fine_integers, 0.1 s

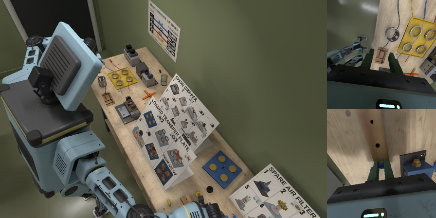R 286 -748 36, 1 0 -100, 98 -20 1, 15. L 401 325 172, 1 0 -100, 98 -21 1, 41. Base. Camera -39 -719 1170, 45 42 -79, 73 -68 6
28567,-74803,3566,24354,19801,105,1457,40082,32517,17194,24395,19672,36,4145,0,0,0

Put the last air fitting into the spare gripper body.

28568,-74801,4218,24353,19805,100,23,40082,32521,17195,24382,19656,9,4145,-4,-10,2
